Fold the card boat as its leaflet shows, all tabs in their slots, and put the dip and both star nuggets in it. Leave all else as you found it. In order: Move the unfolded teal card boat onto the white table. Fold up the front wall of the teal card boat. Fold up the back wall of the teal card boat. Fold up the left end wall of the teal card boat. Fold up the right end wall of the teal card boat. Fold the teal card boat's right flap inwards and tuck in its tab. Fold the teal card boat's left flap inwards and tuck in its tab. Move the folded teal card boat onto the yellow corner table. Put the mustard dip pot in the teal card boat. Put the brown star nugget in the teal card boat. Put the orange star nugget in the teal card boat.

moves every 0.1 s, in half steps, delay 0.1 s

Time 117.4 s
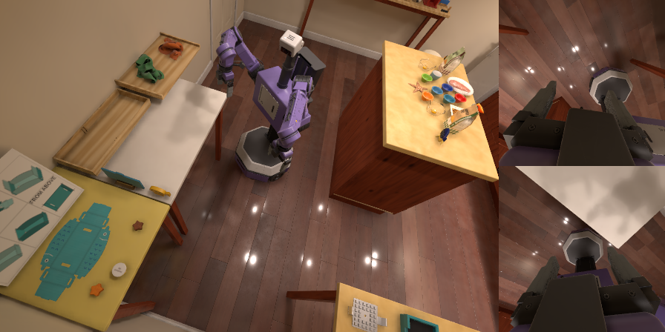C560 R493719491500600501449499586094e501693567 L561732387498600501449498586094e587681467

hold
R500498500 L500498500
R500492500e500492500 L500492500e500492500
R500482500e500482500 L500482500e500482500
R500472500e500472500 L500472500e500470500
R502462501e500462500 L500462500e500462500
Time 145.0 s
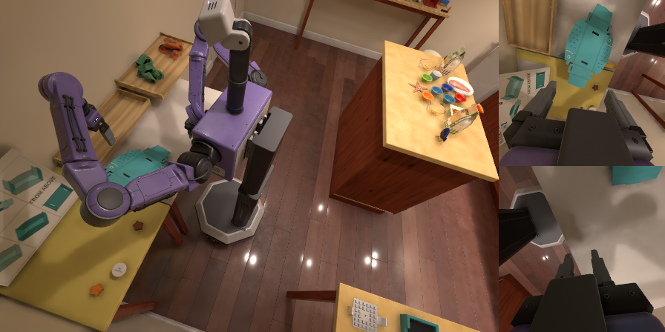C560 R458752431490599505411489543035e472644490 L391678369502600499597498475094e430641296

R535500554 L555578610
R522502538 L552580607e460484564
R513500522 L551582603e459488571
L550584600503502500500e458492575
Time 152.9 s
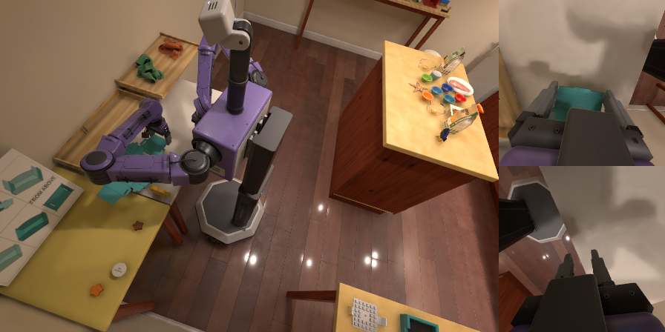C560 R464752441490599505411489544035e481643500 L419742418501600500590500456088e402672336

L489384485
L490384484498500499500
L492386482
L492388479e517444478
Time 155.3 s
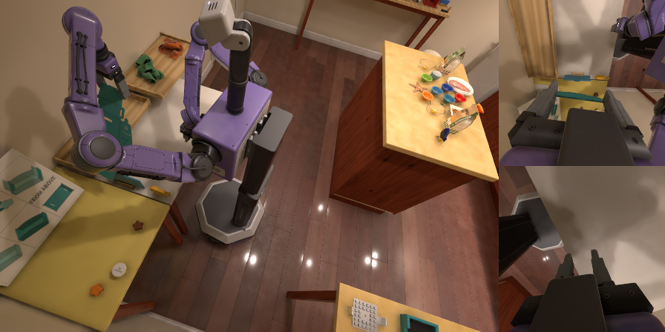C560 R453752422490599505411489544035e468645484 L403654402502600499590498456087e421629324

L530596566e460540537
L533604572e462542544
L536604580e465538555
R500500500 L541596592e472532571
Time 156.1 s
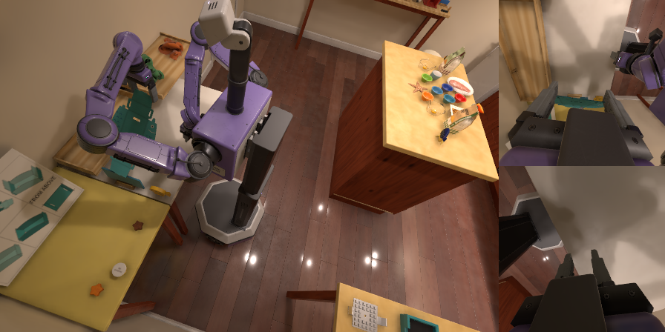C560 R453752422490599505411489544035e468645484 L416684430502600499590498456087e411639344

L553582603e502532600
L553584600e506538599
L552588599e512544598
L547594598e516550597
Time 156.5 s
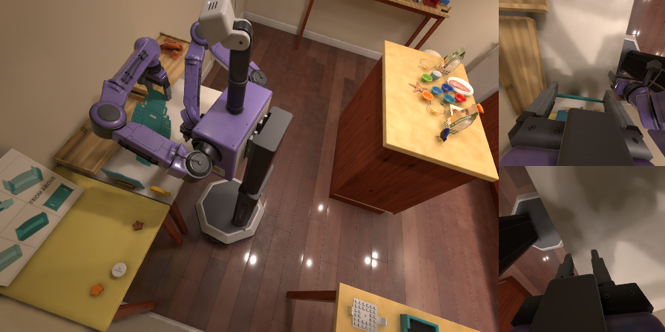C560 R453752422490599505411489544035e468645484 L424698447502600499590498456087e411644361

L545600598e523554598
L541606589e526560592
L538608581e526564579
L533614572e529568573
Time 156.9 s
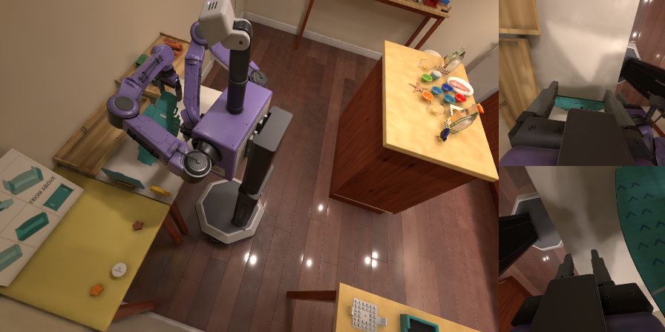C560 R453752423490599505411489544035e468645484 L431714462502600498590497456087e415652378

L531616567e533570569
R490504505504500511500e497498492 L532622563e537584564
R479508508511500523500e490492472 L534624559e541588560
R468518515516500536500 L529618546e536582547
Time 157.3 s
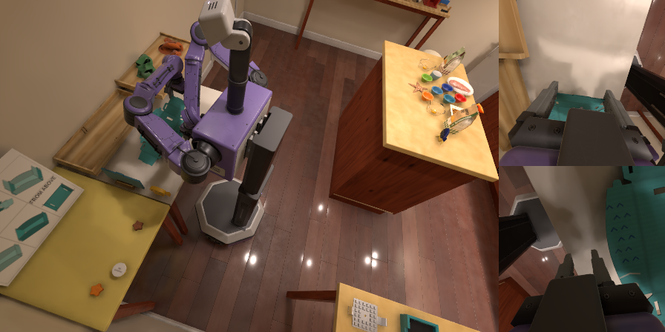C560 R452752423487599507411486544035e468645483 L437733473502600499590497456087e420664390

R461526514520500541500 L520604531
R458534514521500543500 L513586519
R458536514521498543500 L508574512
R460534515520498544500e469532423 L503560508500500497500
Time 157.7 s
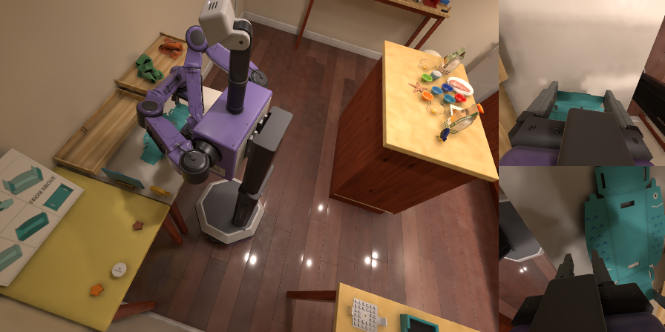C560 R446756425466592518417462541035e465644474 L440750479502600499590498456087e426676397

R464528516520500544500e469548441 L503550505497500495500
R468518515518500543500e473556458 L500540503497500492500
R473508513517500539500e478556470 L500536503495500490500
R477502511515500532500e483546483 L499532502496500489500
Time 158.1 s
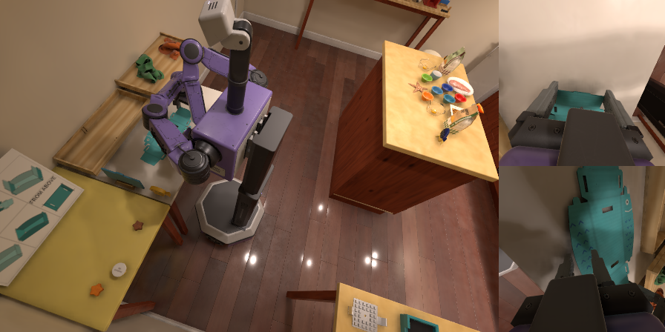C560 R440760428445579527429439535035e460650463 L441759480505600497590494456087e429681399

R481498510513500527500e488538484 L497528500496500489500
L500526500495498490500
R493498505 L503522500497498492500
R496498502502500504500 L504516498
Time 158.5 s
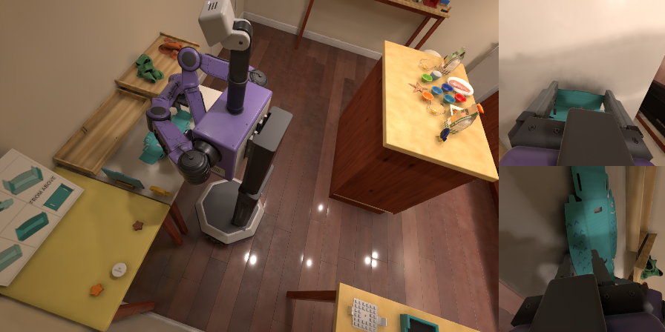C560 R437760429435569532439427531035e457657460 L441763480511599495589488456087e432686400

hold
hold
R500500500 L500500500
hold
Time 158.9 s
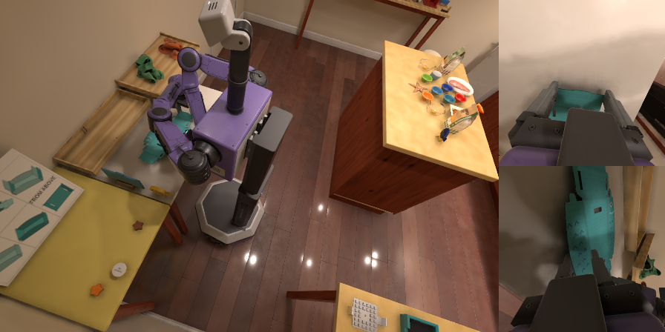C560 R437760429434568532440426531035e457658460 L441765480513599495589486456087e433687401

hold
R502500501e499504507 L500500500500500500514
Re498510517 L500498500
L498484499
L494468495500500503500
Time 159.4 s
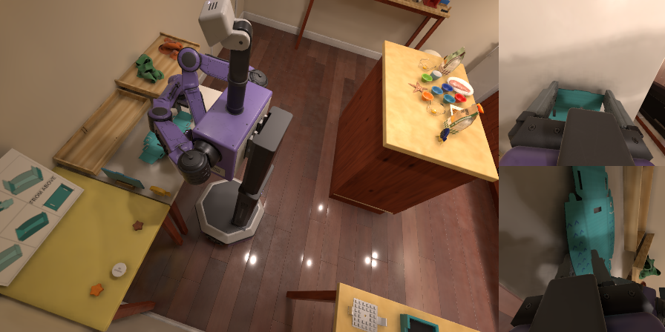C560 R437760430434568532440426530035e457658461 L441765480513599495589486456087e433687401

L479448482502500507500e458468472
L461438463504500511500
L439446439505500510500
L425464418503500505460
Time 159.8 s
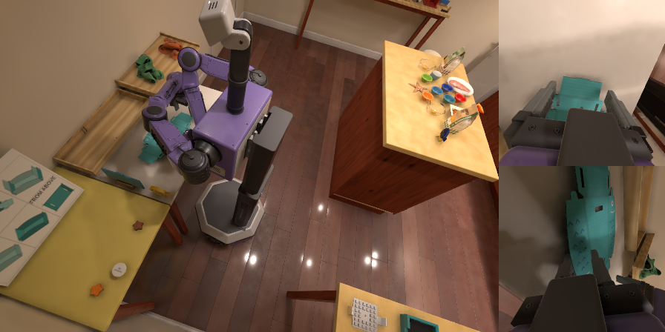C560 R437760430434568532440426531035e457659462 L438758478510599496589489456094e427683397

L420484403497500492460e423484411
L421498396489500479460e438504413
L422506392484500470462e450518421
R500498500 L426510390482500466500e458522426
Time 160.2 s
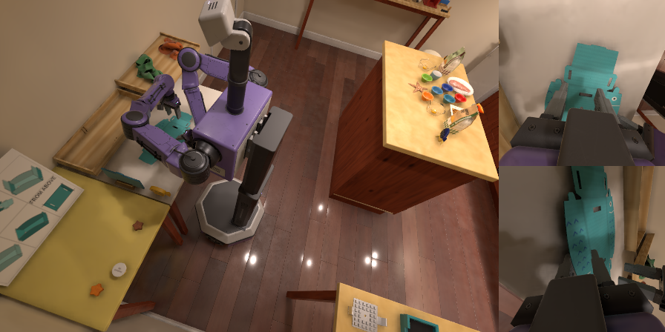C560 R437760430434568532440426530035e457659462 L426753463511599496589488456053e414678383

R502494501e502504513 L428518394484500467500e467524431
R502486501e503504521 L433524401487500473500e473524439
R500480503e503496521 L445528420490500481500e481520449
R499478502e504490517 L461530439e488518463
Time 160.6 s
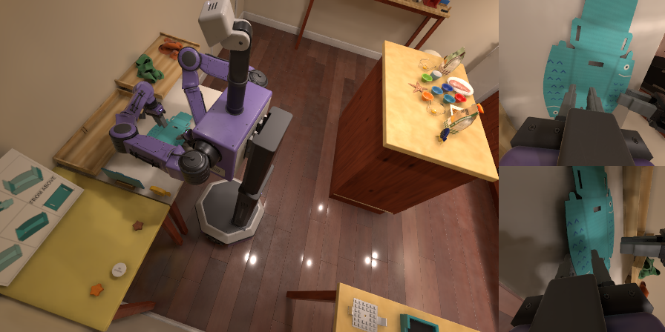C560 R437759430434568532439426530035e457659463 L414756446529595487585469458024e408682371

R499478502e505486510 L479538463e494520479
R497478500501500498500e506484511 L490542481e502524491
R495476503498500493500 L498542493
R493472505493500486500 L498534499
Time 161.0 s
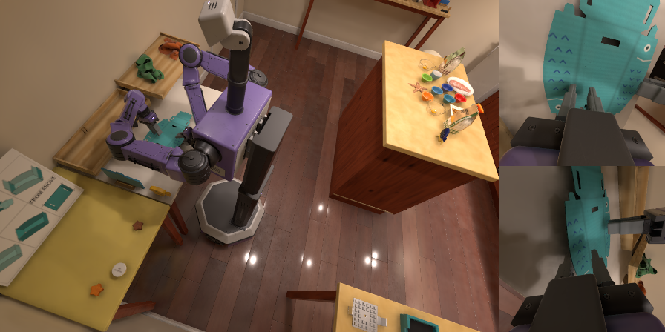C560 R437755430434568532439427530035e458657466 L409762438533593485584464459024e407685366

R489468512490500481500 L499524502
R488466516489500477500 L496520502
R487466521488500474500 L497516500
R486470522488500474500 L497516500500500503500
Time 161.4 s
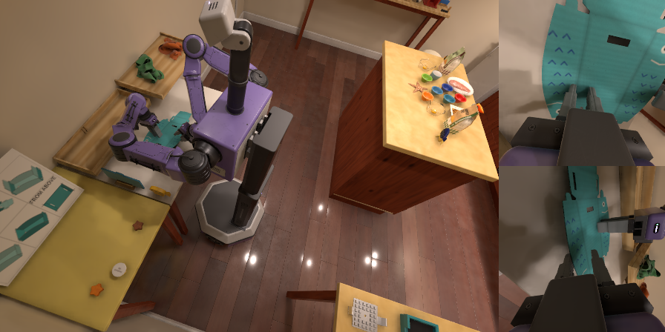C560 R436751431441575529433434533035e462652475 L409765438533593485584464459023e407687367

R487486521489500479500 L498518499505500515500
R487504518493500486500 L498520499512500526500
R488520514495500490500e507518528 L500522497518502537500
R489526512497500495500 L500520497518502540500
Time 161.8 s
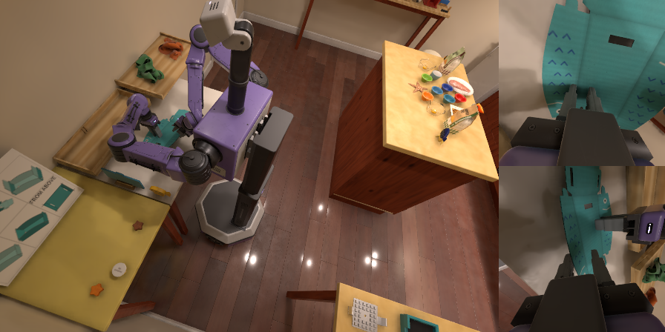C560 R434748434451584524425445537036e467649485 L408766438526596488586471459022e406686365

R491528511497500495500 L500518497518502537500e489492464
R492526509498500496500 L500516497513500530500
R493520508 L500516497508502518500
L500514497503502508500
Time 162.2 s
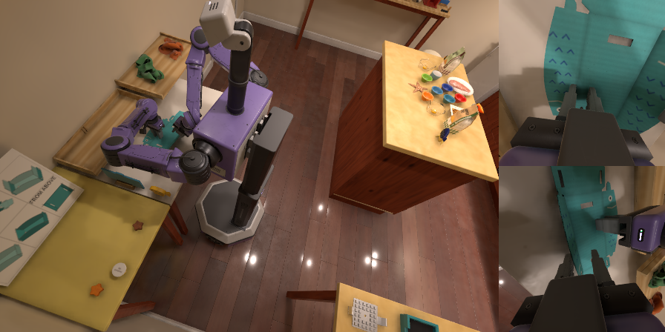C560 R433752436454586522423449538036e467653488 L408767438504600499590496457023e404683359

hold
hold
hold
R482496511500498503500
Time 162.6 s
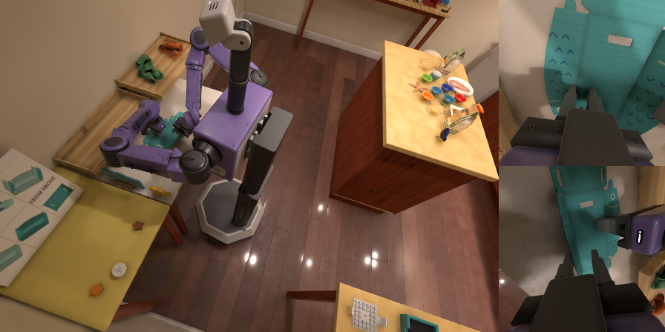C560 R433753436454586522423449538036e467654488 L408767438500600501590500456023e404683358

R467494522503496505500
R455498527506496511500
R453504526507498514500e499510504
R456510520507498517500e494518500
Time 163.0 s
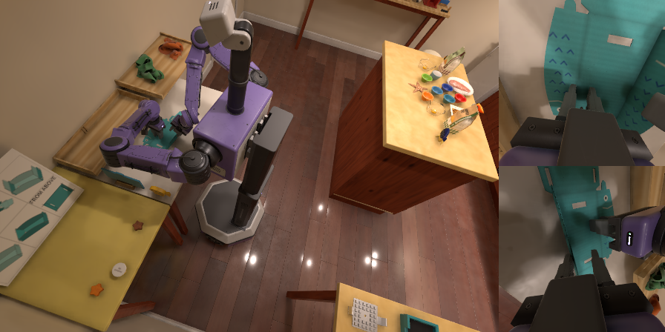C560 R428752439451584523424445535035e468653489 L408767438500600501590500456023e404683358

R461516517507500517500
R467524516507500517500
R471530515507500514500
R478532510
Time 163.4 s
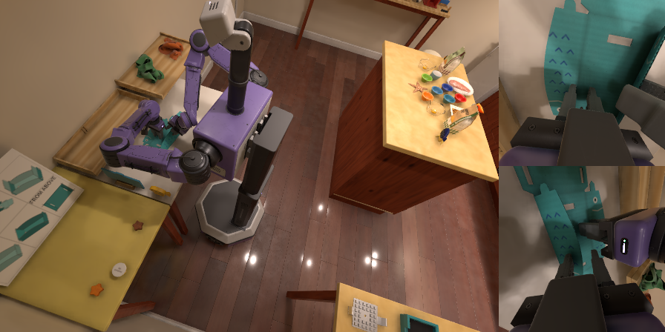C560 R422755442443578526429437533035e467656488 L408767438501600501590500456023e404683358

R482530508
R490526505
R493522502
R497516500
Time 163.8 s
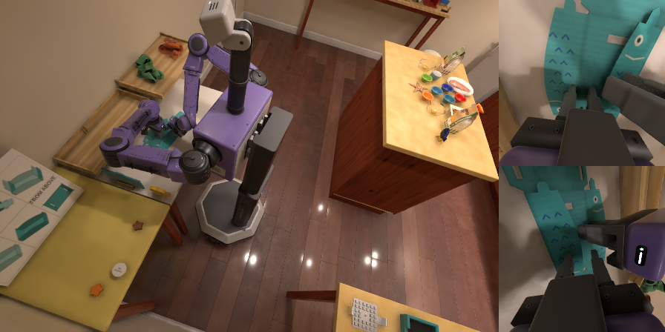C560 R420759443441576527431435532035e465660487 L408767438501600501590500456023e404683358

hold
hold
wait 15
R501494498498500496500
R504482495497500492500
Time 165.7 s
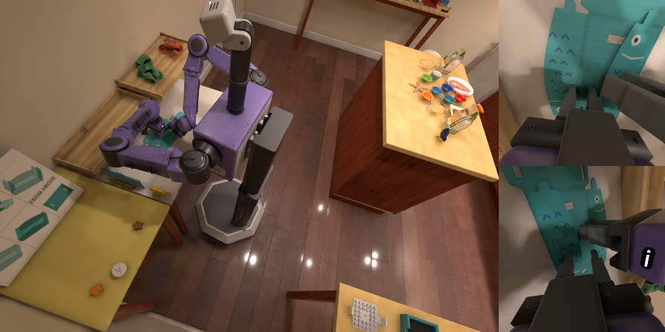C560 R420760443441576527431435532034e464661487 L408767438500600501590500456023e404683358

R512472492492500485500
R519466490490500478500e523466525
R526466488485500471500e527468529
R529468488485500468500e529470531 L500510497
